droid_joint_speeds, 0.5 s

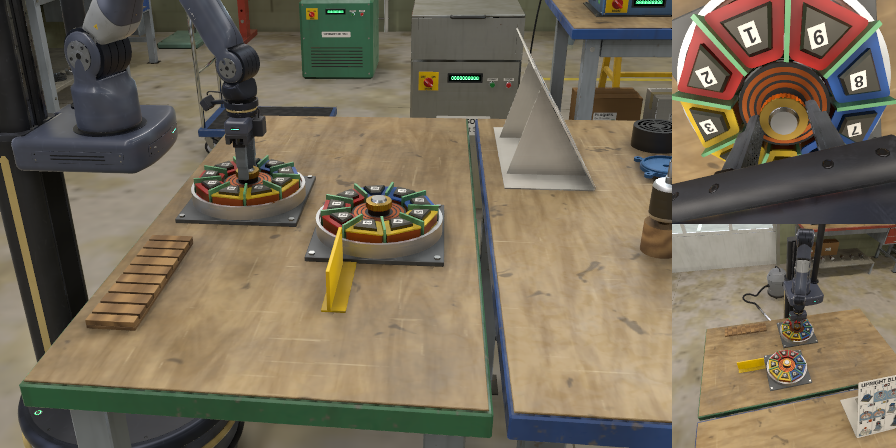R joints 19 40 108 0 32 162, 408 -118 72, 1 0 -100, 2 100 0, 48. Torso joints 590. Base. Camera 813 -1547 641, -14 89 -43, 99 14 -3

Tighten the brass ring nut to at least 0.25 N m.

[0.00, 0.00, 0.00, -0.01, 0.00, 0.05, 0.44, 0.000, 0.000, 0.000, 0.000]
